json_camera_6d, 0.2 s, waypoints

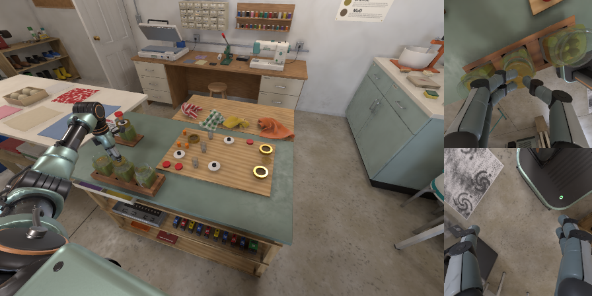R 280 820 515, -2 84 55, -50 -48 72, 126, tips 0 -75 146, 12 74 147, -12 74 147. L -465 42 775, 0 72 69, 73 47 -49, 7, tips 0 16 144, 12 -9 146, -12 -8 146. Base. Camera 1588, 0 -72 -69
{"right": {"position": [0.280, 0.820, 0.515], "rotation": [-0.864, 0.257, -0.433, -0.503, -0.483, 0.717], "gripper": 0.126, "thumb": [0.000, -0.075, 0.146], "index": [0.012, 0.074, 0.147], "middle": [-0.012, 0.074, 0.147]}, "left": {"position": [-0.465, 0.042, 0.775], "rotation": [0.684, -0.504, 0.527, 0.729, 0.474, -0.493], "gripper": 0.007, "thumb": [0.000, 0.016, 0.144], "index": [0.012, -0.009, 0.146], "middle": [-0.012, -0.008, 0.146]}, "base": [0.000, 0.000, 0.000]}

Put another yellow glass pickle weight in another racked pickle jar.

{"right": {"position": [0.280, 0.820, 0.515], "rotation": [-0.864, 0.256, -0.433, -0.503, -0.483, 0.717], "gripper": 0.126, "thumb": [0.000, -0.075, 0.146], "index": [0.012, 0.074, 0.147], "middle": [-0.012, 0.074, 0.147]}, "left": {"position": [-0.466, 0.051, 0.784], "rotation": [0.684, -0.504, 0.527, 0.729, 0.474, -0.494], "gripper": 0.000, "thumb": [0.000, 0.004, 0.139], "index": [0.012, 0.001, 0.142], "middle": [-0.012, 0.002, 0.142]}, "base": [0.000, 0.000, 0.000]}
